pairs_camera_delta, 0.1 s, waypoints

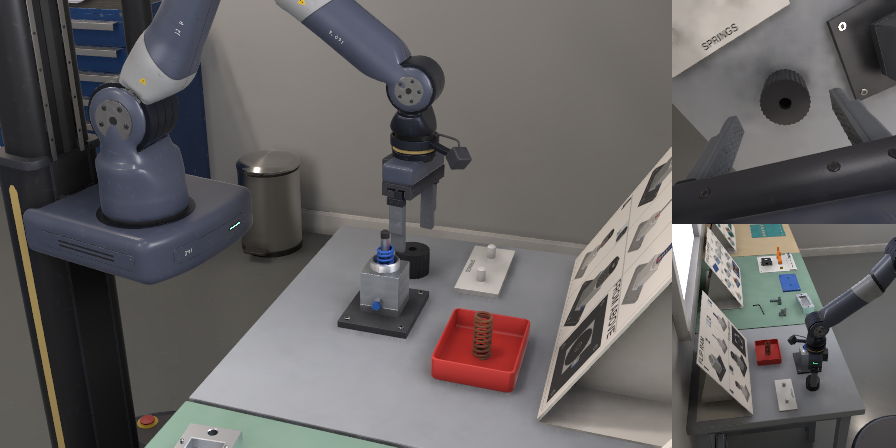R 115 11 1228, 2 92 40, -53 35 -77, 85. Base. Camera 1423, -2 -92 -40

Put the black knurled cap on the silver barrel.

rotation rx=+0.0 ry=+0.1 rz=+0.0 grip=-18 | base forward=+1 left=+0 turn_left=+0.0
